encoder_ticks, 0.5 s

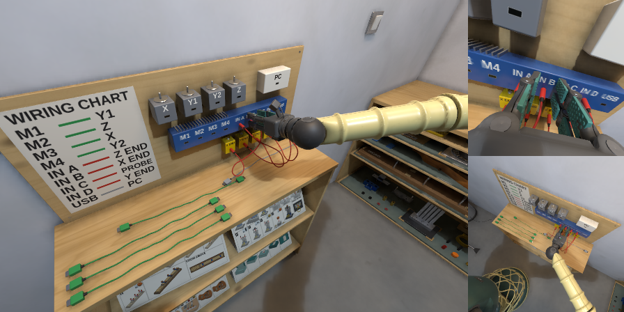R joints 108 71 63 127 10 55 94, 786 -338 1008, 96 -2 -27, -2 -100 -1, 32. Torso joints 576. Camera 278 96 1387, 64 -42 -64, -55 -84 1
3276,2851,2762,3498,2159,2674,3115,32,576

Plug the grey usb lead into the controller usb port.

3294,2868,2764,3526,2177,2686,3098,32,576
